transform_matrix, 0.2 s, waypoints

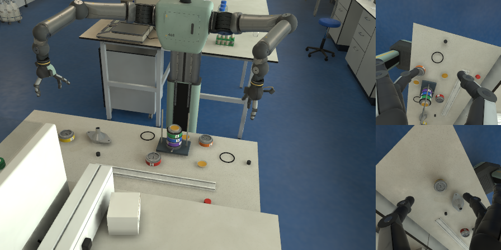R 514 -624 283, -1 -1 -100, -86 50 0, 101, tips 0 -60 145, 23 102 129, 0 59 147, -23 102 129. L 484 424 315, 0 -1 -100, 98 18 -1, 79, tips 0 49 145, 23 -102 129, 0 -48 147, -23 -100 131. Base. Camera 1869 277 1162, -81 -9 -58, -16 98 7
right matrix: -0.502 -0.865 -0.006 0.514 -0.865 0.502 -0.007 -0.624 0.009 0.002 -1.000 0.283; gripper: 0.101; thumb: 0.000 -0.060 0.145; index: 0.023 0.102 0.129; middle: 0.000 0.059 0.147; ring: -0.023 0.102 0.129
left matrix: -0.180 0.984 -0.004 0.484 0.984 0.180 -0.008 0.424 -0.007 -0.006 -1.000 0.315; gripper: 0.079; thumb: 0.000 0.049 0.145; index: 0.023 -0.102 0.129; middle: 0.000 -0.048 0.147; ring: -0.023 -0.100 0.131
base: 0.000 0.000 0.000

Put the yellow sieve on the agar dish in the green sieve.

right matrix: -0.502 -0.865 -0.007 0.515 -0.865 0.502 -0.010 -0.620 0.012 0.001 -1.000 0.282; gripper: 0.102; thumb: 0.000 -0.061 0.145
left matrix: -0.180 0.984 -0.004 0.485 0.984 0.180 -0.010 0.427 -0.009 -0.006 -1.000 0.313; gripper: 0.080; index: 0.023 -0.102 0.130; ring: -0.023 -0.103 0.128
base: 0.000 0.000 0.001
